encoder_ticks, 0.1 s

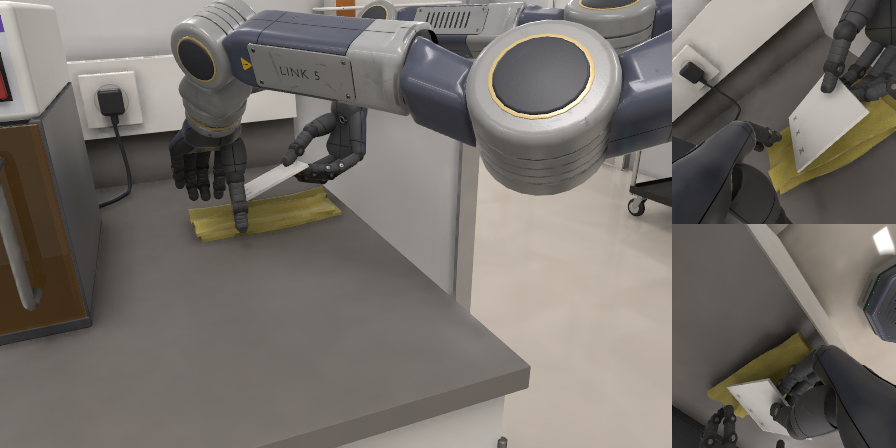R joints -29 80 76 39 -38 -81 110, 710 31 68, 45 84 -29, -20 -22 -96, 0, tips 16 39 124, 21 54 125, 4 51 125, -12 48 121, -28 50 109. L joints 11 77 -43 26 64 -64 -36, 741 151 43, 1 -1 -100, -78 62 -2, 96, tips 15 18 120, 21 -111 122, 4 -113 122, -12 -112 118, -28 -110 98. Torso joints 525. Camera 333 671 277, 41 -83 -38, -90 -42 -4
1715,2960,2915,2492,1620,1122,3299,0,16,39,124,21,54,125,4,51,125,-12,48,121,-28,50,109,2175,2926,1556,2338,2773,1318,1633,96,15,18,120,21,-111,122,4,-113,122,-12,-112,118,-28,-110,98,525

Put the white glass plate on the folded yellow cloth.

1719,2960,2914,2485,1618,1122,3302,0,15,57,117,20,44,121,4,47,123,-12,46,121,-28,50,109,2174,2925,1556,2335,2773,1320,1631,96,15,18,120,21,-114,120,4,-113,122,-12,-113,118,-28,-109,98,525
